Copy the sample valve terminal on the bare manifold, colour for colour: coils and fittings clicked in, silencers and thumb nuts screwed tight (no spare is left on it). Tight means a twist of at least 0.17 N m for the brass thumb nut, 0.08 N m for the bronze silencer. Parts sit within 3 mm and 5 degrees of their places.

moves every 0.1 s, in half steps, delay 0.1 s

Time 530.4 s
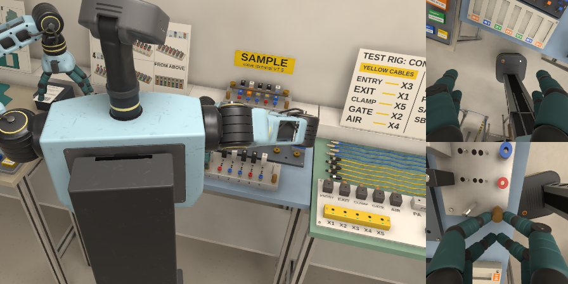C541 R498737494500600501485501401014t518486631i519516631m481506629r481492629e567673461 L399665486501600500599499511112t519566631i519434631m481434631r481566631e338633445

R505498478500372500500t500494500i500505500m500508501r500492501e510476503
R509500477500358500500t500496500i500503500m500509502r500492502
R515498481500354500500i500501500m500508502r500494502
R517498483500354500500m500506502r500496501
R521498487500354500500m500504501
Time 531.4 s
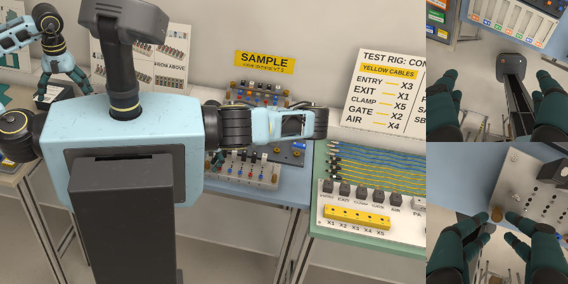C541 R503737488499600500597501523022t518481632i519519631m481518631r481482631e572664459 L398665486501600500599499511112t519566631i519434631m481434631r481566631e338633445

R494500498500530500500t500508497i500488496m500489496r500510497
R484500495500590500500t500512495i500483492m500485493r500514494
R478500497500628500500t500510496i500484493m500488495r500512495e487516513
R476500499500642500500t500508497i500487495m500495498r500505498
R476500505500646500500t500507498i500489496m500498500r500502500
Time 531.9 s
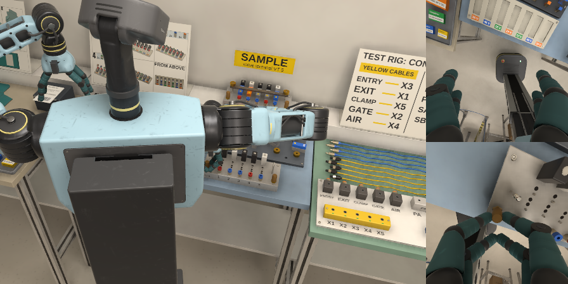C541 R502737488499600500600501502012t518487630i519514631m481506627r481493628e571665459 L399665486501600500599499511112t519566631i519434631m481434631r481566631e338633445

R479500509500646500500t500506498i500490496m500499500r500501500
R483500513500646500500t501505499i500491497m500500501r500501500
R485500517500646500500t501504499i500492498m500501501r500499501
R489498519500646500500t500503499i500494498m500503501r500497501
R493498520500638500500t500502500i500496499
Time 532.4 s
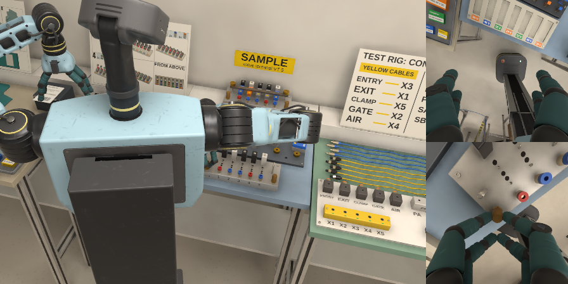C541 R498737491500600500548500412013t519486631i519515631m481507629r481492629e568670461 L398665486501600500599499511112t519566631i519434631m481434631r481566631e338633445

R499498514500600500500t500501500i500498500m500500499r500500499
R500498504502546500500t500499500i500501500m500499500
R502500492502470500500t500497500i500503500m500502500r500499500
R503498484500408500500t500495499i500505499m500504500r500496500
R507498478500370500500e508476504
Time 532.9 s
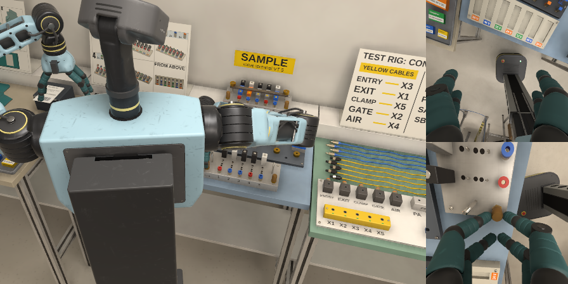C541 R497737494500600501492501400016t518484631i519517632m481508629r481491629e567673461 L398666486501600500599499511112t519566631i519434631m481434631r481566631e338633445

R509498477500358500500t500498500i500501500m500507501r500494501
R515500479500356500500m500507501r500494501
R517500481500354500500m500506502r500494502
R521500485500354500500m500504501
R521500491500354500500r500497501
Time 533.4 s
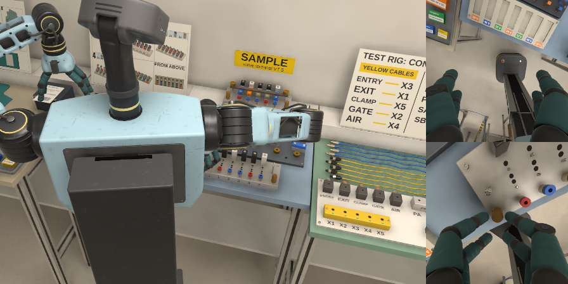C541 R499737489500600500581500441023t518481631i519519631m481517630r481484630e569668460 L398666486501600500599499511112t519566631i519434631m481434631r481566631e338633445

R524500497500354500500m500502501
R522502501500362500500t500505500i500495500m500496501r500504501
R516500503500402500500
R506500500500456500500r500504500
R496498496500530500500t500505498i500491497m500492497r500507497
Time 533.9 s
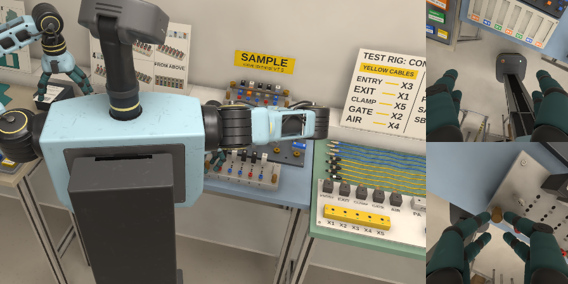C541 R504737488500600500593501538016t518484631i519516631m481516631r481484631e572664458 L398665486501600500599499511112t519566631i519434631m481434631r481566631e338633445

R486498495500590500500t500508497i500488495m500489495r500511495
R480498495500628500500t500506498i500490496m500492497r500507497e487516511
R476498499500642500500t500506498r500504499e483518515
R476498503500646500500m500499500
R478498507500646500500t500505498i500492497m500501500r500500501
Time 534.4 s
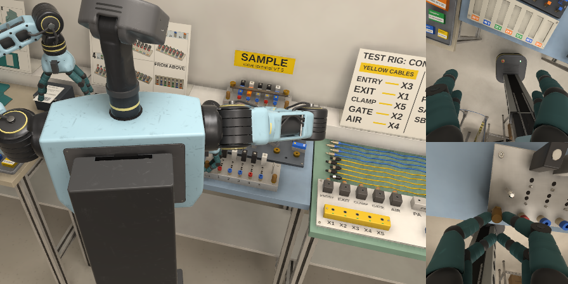C541 R501737488500600500598500481013t518486631i519514631m481507628r481492628e571666460 L399665486501600500599499511112t519566631i519434631m481434631r481566631e338633445

R483498511500646500500t500504499i500493498m500501501r500499501
R485498515502646500500t500503499i500494498m500502501r500498501
R491498519502646500500i500495498m500503501r500497500
R495498518500638500500t500502499i500497499r500498500
R499498514500600500500t500501500i500499500m500500499r500501500
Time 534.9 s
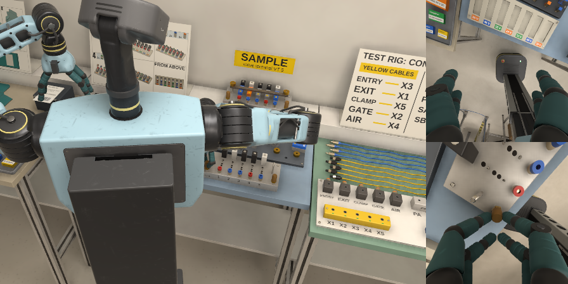C541 R498737492500600501528501404013t518486631i519515631m481509629r481491629e568671461 L399665486501600500599499511112t519566631i519434631m481434631r481566631e338633445

R500498504500546500500t500499500i500501500m500499499r500501500
R502500492500470500500t500497500i500503500m500502500r500498500
R503500484500410500500t500496500i500505500m500504500r500496500
R505500478502370500500i500504500r500496500
R507500478502358500500i500502500m500505501r500494501e510476501
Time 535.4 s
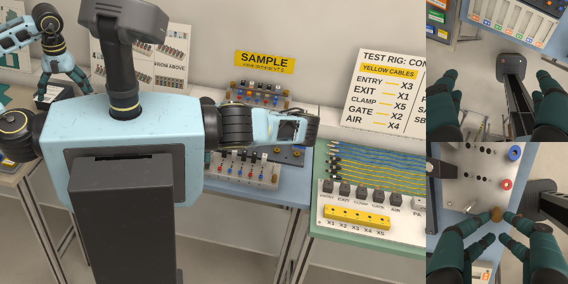C541 R498737493500600500508500400019t518482631i519517631m481511629r481489629e567672461 L398666486501600500599499511112t519566631i519434631m481434631r481566631e338633445

R513500477500354500500m500506502r500494502
R517498481500354500500
R521498487500354500500m500504501r500496501
R522498493500354500500
R524500497500354500500
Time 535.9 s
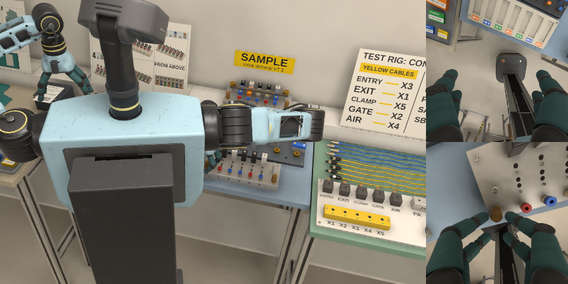C541 R500737488499600500592501460023t518481631i519519631m481517631r481482631e570667460 L398666486501600500599499511112t519566631i519434631m481434631r481566631e338633445

R522500499500362500500
R516500501500402500500m500501500
hold
hold
hold
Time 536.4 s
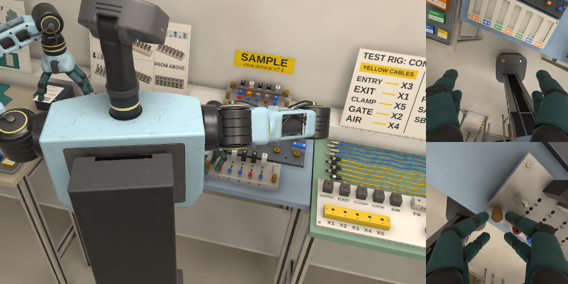C541 R504737488499600500590501543023t518481631i519519631m481519631r481481631e572663458 L398665486501600500599499511112t519566631i519434631m481434631r481566631e338633445

hold
R500498498502498500500t500505500i500495500m500496500r500505500
R498496498502506500500
R492498496500546500500i500495500m500496500
R484498495500594500500t500502499i500496499r500503499
R480500495500630500500t500506497i500490496m500492497r500508497
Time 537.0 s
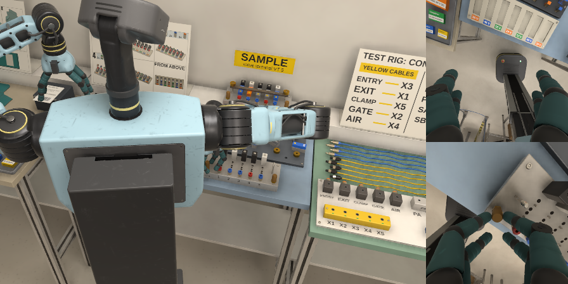C541 R504737488499600500593500538015t518485631i519516632m481516631r481485631e572664458 L399665486501600500599499511112t519566631i519434631m481434631r481566631e338633445

R476500497500642500500t500510496i500485494m500487495r500513495e485520513
R476500503500646500500t500508496i500486494m500489495e483520515
R479498509500646500500t501509497i500486494m500493497e483520515
R483498513500646500500t501507498i500487495m500497499r500503499
R485498517500646500500i500488495m500498499
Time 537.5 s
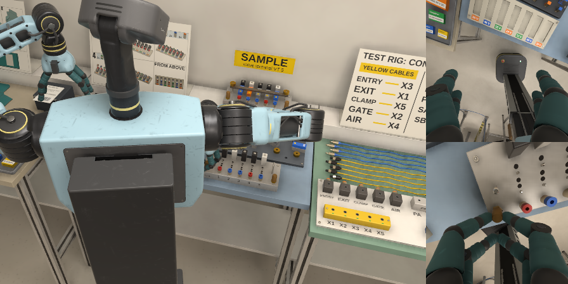C541 R499737489500600500581500441012t518487630i519514631m481507627r481494628e569668461 L399666486501600500599499511112t519566631i519434631m481434631r481566631e338633445

R491498521502646500500i500489496m500499500r500502499
R495498520502638500500t500505498i500492497m500499500r500501499
R499498514502598500500t500501500i500497499m500499500r500501500
R498500506500546500500t500499500i500501500m500501500r500499500
R500500494500470500500t500497500i500503500m500503500r500497500
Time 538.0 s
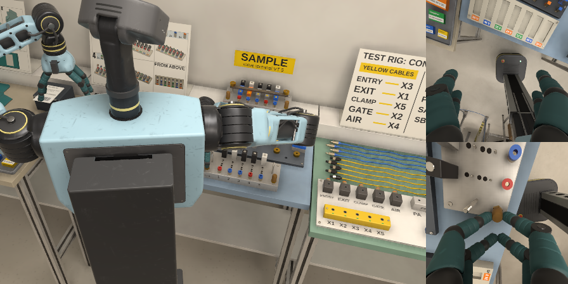C541 R498737494500600501492501400013t519486631i519515631m481508628r481494628e567672461 L398665486501600500599499511112t519566631i519434631m481434631r481566631e338633445

R501500484500410500500t500496500i500504500m500504500r500496500
R507498478500370500500
R509498475500358500500m500504501r500494501
R515498479500354500500t500499500m500506502r500493502
R517500483500354500500t500499500m500506502r500493502
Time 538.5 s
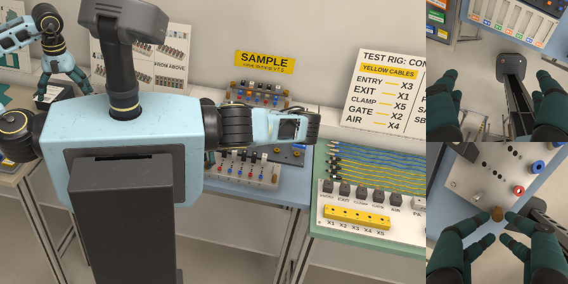C541 R498737491500600501548501412022t519482631i519519631m481512628r481489628e568670461 L398666486501600500599499511112t519566631i519434631m481434631r481566631e338633445

R519500487500354500500m500505502r500494502e516472495
R521500491500354500500m500504501e514472495
R524500495500354500500e514472493
R522498499500362500500t500505500i500495500m500497501r500504501
R516498501500402500500
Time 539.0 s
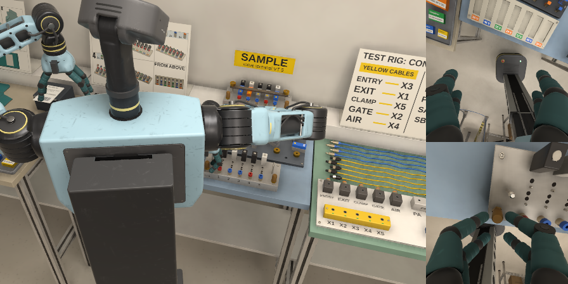C541 R502737488500600500600500503023t519481631i519520631m481518631r481482631e571665459 L398665486501600500599499511112t519566631i519434631m481434631r481566631e338633445

R508498500500454500500i500495500r500504500
R496500498500530500500t500505498i500491497m500491497r500509497
R488500495500590500500t500509496i500485494m500486494r500514494
R480500495500630500500
R476498499500642500500t500508497i500488495m500493497r500507497
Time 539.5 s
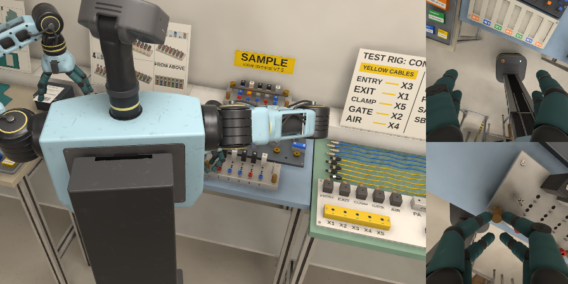C541 R503737488500600500597500523013t519486630i519514631m481509629r481491629e572664459 L398665486501600500599499511112t519566631i519434631m481434631r481566631e338633445

R476498503500646500500t500507498i500489496m500497499r500503499
R479498509500646500500m500498499
R483500513502646500500t500506498i500490496r500502499e485520511
R487500517502646500500i500490497m500499500r500501500
R491500521502646500500t500504498i500492497m500500501r500500501
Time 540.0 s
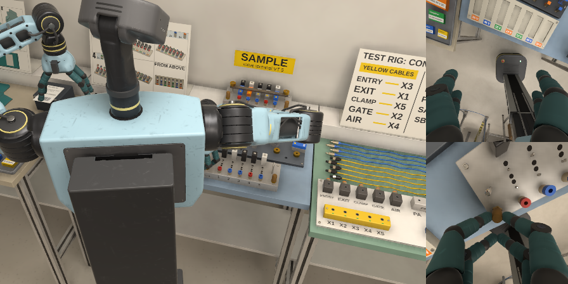C541 R499737490500600500566500425012t519486630i519515631m481507628r481494628e569669461 L399665486501600500599499511112t519566631i519434631m481434631r481566631e338633445

R495500520500638500500t500503499i500494498
R499500514500600500500t500501500i500498499m500500499r500500499
R498500506500546500500t500499500i500501500m500500499r500500499
R500500494500470500500t500497500i500503500m500503499r500497499
R499500484500408500500t500496500i500504500m500504500r500496500
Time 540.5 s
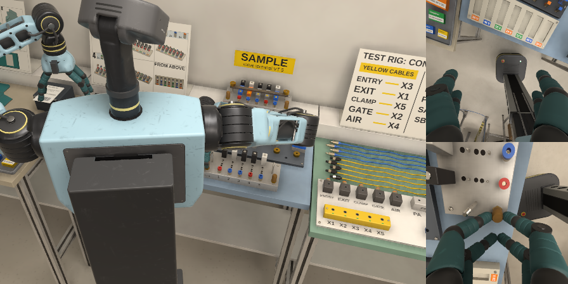C541 R498737494500600500487500401015t519486631i519516631m481508628r481493628e566672461 L398665486501600500599499511112t519566631i519434631m481434631r481566631e338633445

R503498478500370500500
R507498476500358500500i500501500m500505501r500494501
R513498477500354500500t500499500m500506502r500493502
R519500481500354500500m500506502r500493502
R521498487500354500500m500505502
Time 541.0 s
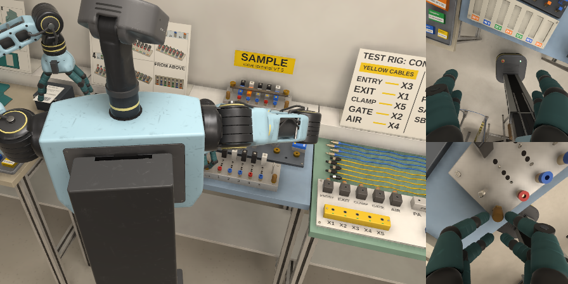C541 R498737490500600500566500425022t519482631i519519631m481514629r481486629e568670461 L398665486501600500599499511112t519566631i519434631m481434631r481566631e338633445

R523498491500354500500t500499500m500504501r500497501e516472493
R522498497500354500500r500498501e514472495
R522498501500362500500t500504501i500495500m500496501r500503501
R516498501498402500500m500496501
R508498500500456500500t500505500m500496500r500504500
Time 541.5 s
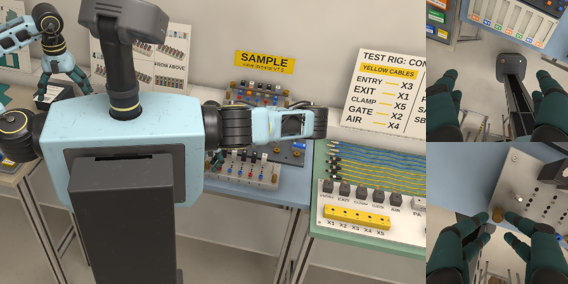C541 R503737488500600500597500524021t519481631i519518631m481518631r481482631e572664459 L398665486501600500599499511112t519566631i519434631m481434631r481566631e338633445

R496500496500530500500t500506498i500491497m500492497r500509497
R486500495500590500500t500502500i500498500m500499500r500501500
R478500495500628500500
R476500499500642500500t500501500i500498500
R478500503500646500500
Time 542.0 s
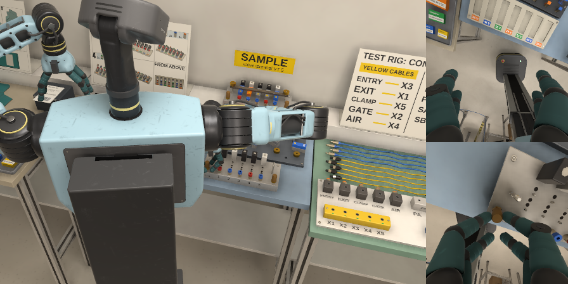C541 R502737488500600500600500503015t519485632i519516632m481513631r481487631e571665459 L398665486501600500599499511112t519566631i519434631m481434631r481566631e338633445

R478500507500646500500i500497499e485520513
R483500513502648500500i500496498
R487500519502646500500t500502499
R491498521500646500500i500496498
R495498520500638502500t500496499i500501499m500506500r500495500
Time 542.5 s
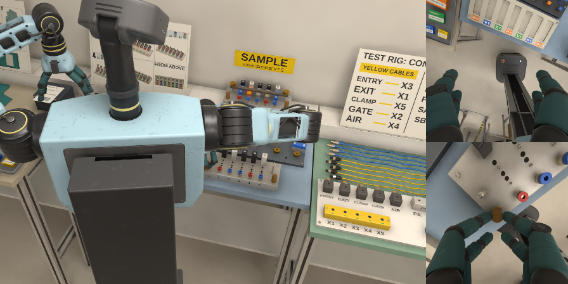C541 R498737491500600501548500412014t518485631i519516632m481514631r481486631e568670461 L398665486501600500599499511112t519566631i519434631m481434631r481566631e338633445

R499500514500600500500t500495499i500502499
R498500504502546500500t500494500i500502499
R500500492502470500500t500497500i500502499
R503500482500408500500t500499501i500502500r500499500
R507500478500370500500
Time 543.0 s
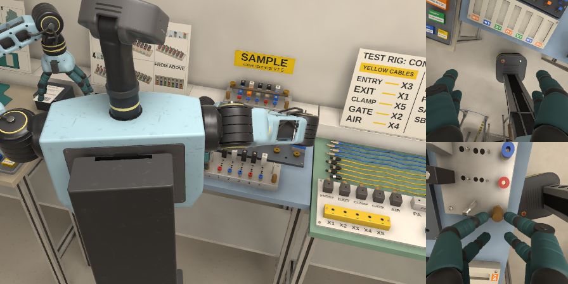C541 R498737494500600501492501400022t518480631i519518630m481520631r481481631e567672461 L398666486501600500599499511112t519566631i519434631m481434631r481566631e338633445

R509498475500358500500i500501501
R513498479500354500500
R517500481500354500500
R519500487500354500500
R521500491500354500500e514472495
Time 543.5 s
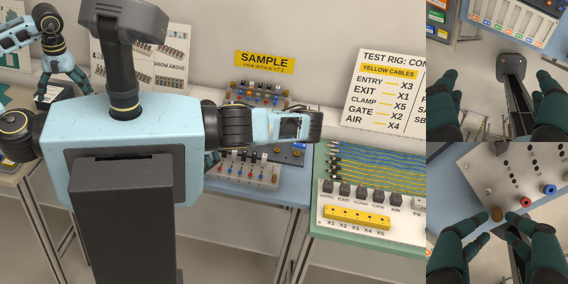C541 R499737489500600500581501441024t518480631i519520631m481520631r481481631e569668460 L398665486501600500599499511112t519566631i519434631m481434631r481566631e338633445

R522498497500354500500
R522498499500362500500
R516498499500402500500
R508500500
hold
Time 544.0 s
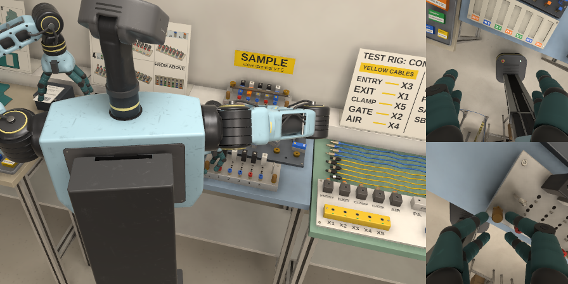C541 R504737488499600500593501538024t518480631i519520631m481520631r481481631e572663459 L398665486501600500599499511112t519566631i519434631m481434631r481566631e338633445

hold
hold
R500498498500500498500t500506500i500495500m500494500r500505500
R500498498500506498500
R494498496500546500500t500504499i500495499m500495499r500505499
R486498497500594500500t500510496i500484494m500485494r500516494
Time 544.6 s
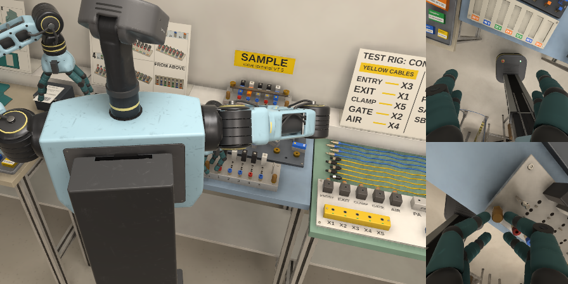C541 R504737488500600500590500544017t518484631i519517631m481516631r481484631e572663459 L398665486501600500599499511112t519566631i519434631m481434631r481566631e338633445

R480500497500628500500t500501500i500497500m500499500r500501500
R476498501502642500500t500501500i500499500m500501501r500499501
R476500505502646500500t500504499i500494498m500500501r500499500
R479500509502646500500t500506498i500491497m500495498r500504498e483520513
R481500513500646500500t500503498i500493497m500497498r500503498
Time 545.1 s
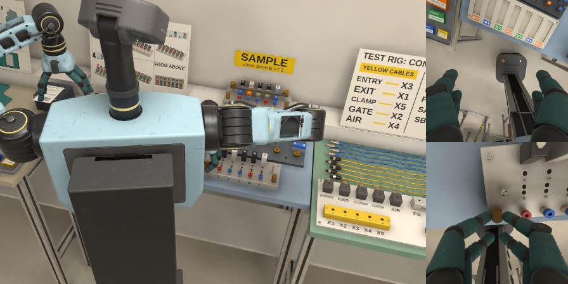C541 R500737489500600500592500460014t518486631i519516631m481512630r481489630e570667460 L398665486501600500599499511112t519566631i519434631m481434631r481566631e338633445

R485500515500646500500t500501499i500495498m500500499r500500501
R489500519500646502500i500496499m500503501r500497502
R495500518502638500500t500501500i500497499m500502501r500498501
R499500514502598500500t500501500i500499500m500499500r500501499
R500498506502546500500t500499500i500501500m500499499r500501498
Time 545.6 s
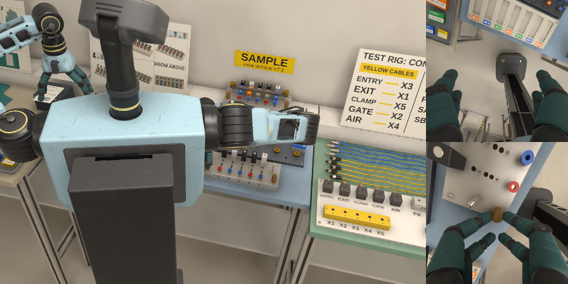C541 R498738493500600500507500400014t518486630i519516631m481510629r481490630e567672461 L399665486501600500599499511112t519566631i519434631m481434631r481566631e338633445

R502498492500470500500t500497500i500503500m500502500r500498499
R501498482500410500500t500496500i500504500m500504500r500496500
R505498478500370500500
R509498477500358500500i500502500m500506501r500495501
R513498479500354500500m500506501r500494501
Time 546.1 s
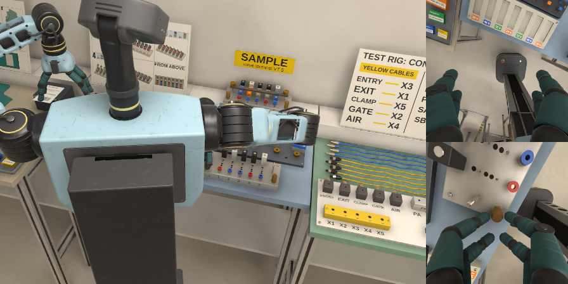C541 R498737492500600501528501404021t518482631i519519631m481512629r481488629e567671461 L398665486501600500599499511112t519566631i519434631m481434631r481566631e338633445

R517500481500354500500r500494502
R519500487500354500500t500499500m500504501
R523500491500354500500e514472495
R524500497500354500500
R524498499500362498500t500504500i500494499m500497500r500504500
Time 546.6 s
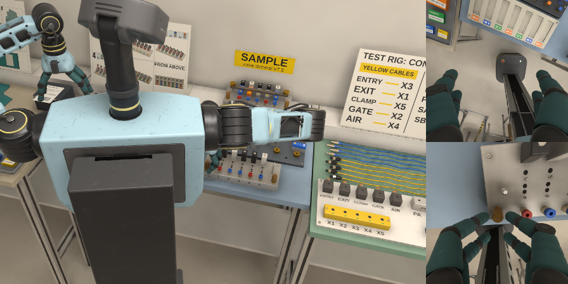C541 R501738488500600500598500481023t518481631i519520631m481518630r481481631e571666460 L398666486501600500599499511112t519566631i519434631m481434631r481566631e338633445

R516498501500402498500
R508498500500454500500t500504500m500496500r500504500
R496498496500530500500t500502499i500495498m500496499r500505498
R486498495500590500500t500508497i500486495m500487495r500514495
R478500497500630500500t500514493i500477489m500479489r500522489
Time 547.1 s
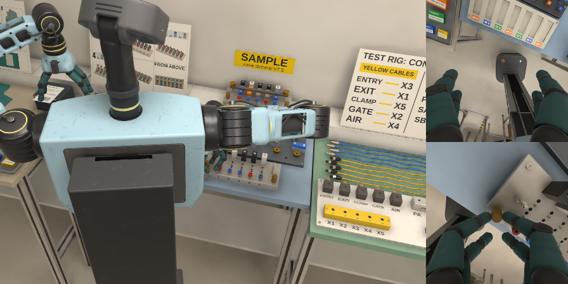C541 R504737488500600500592500538015t518484631i519515631m481515630r481486631e572663459 L399665486501600500599499511112t519566631i519434631m481434631r481566631e338633445

R476500499500642500500t500515494i500477489m500480490r500520490
R476500503500646500500m500486493r500514493
R479498509502646500500t501513495i500478490m500488494r500512494e483520513
R481498513502646502500t501512495i500479490m500489495r500511494e485518511
R485498517502646500500t500511496i500481491m500490496r500510495e485520509
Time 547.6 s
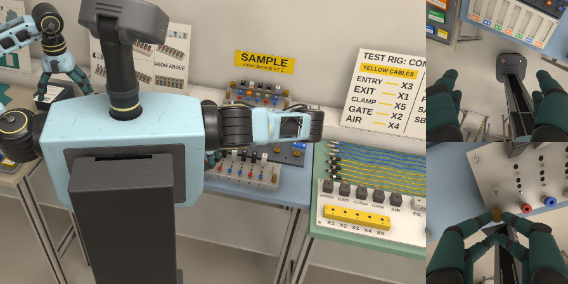C541 R499737489500600500581500441011t518487630i519514630m481506627r481495627e569668461 L399665486501600500599499511112t519566631i519434631m481434631r481566631e338633445

R489500521500646502500t500510496i500482492m500491496r500508496e486520505
R495500520500638500500t500507497i500487494m500494497r500506497e488518503
R497500514502598500500t500503499i500495498m500498499r500502499
R498500506502546500500t500499500i500501500m500501500r500499500
R500500494502470500500t500497500i500503500m500503500r500497500
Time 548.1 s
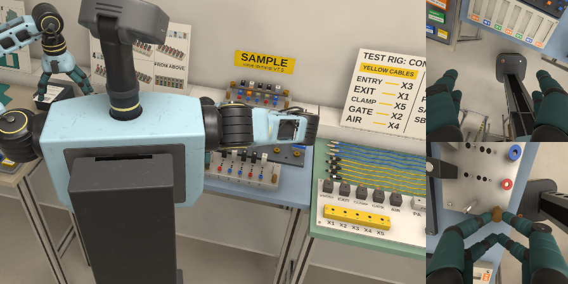C541 R498737494500600500492500400012t518486630i519514630m481507628r481494628e567672462 L399665486501600500599499511112t519566631i519434631m481434631r481566631e338633445

R501500484500410500500t500497500i500503500m500503500
R505500478500370500500
R509500477500358500500t501500500r500499500
R515500479500354500500t501500500m500503501r500495501
R519500483500354500500t500499500i500501500m500506502r500492502
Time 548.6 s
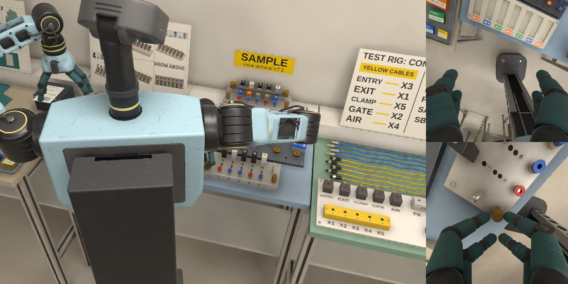C541 R498738491500600501548501412019t519483630i519518630m481510628r481492628e568670461 L398666486501600500599499511112t519566631i519434631m481434631r481566631e338633445

R521500485500354500500t499498501m500507503r500492503
R523500489500354498500m500506502r500493502
R524498495500354498500m500505502
R524498499500362498500t500504501i500496501m500498501r500502501
R516498501498402500500
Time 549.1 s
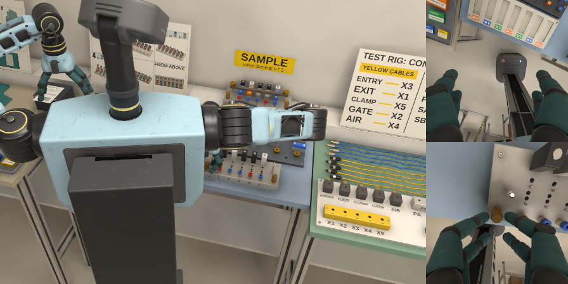C541 R502738488500600500600500503022t518481631i519519631m481517630r481483630e571665459 L398665486501600500599499511112t519566631i519434631m481434631r481566631e338633445

R508498500498454500500t500504500
R496498498500530500500t500506497i500492497m500492497r500507497e496500506
R486498497500590500500t500508496i500489495m500489495r500510495
R480498497502630500500t500505498i500493497m500494498r500506498
R476496501502642500500t500507498i500491497m500494498r500505499
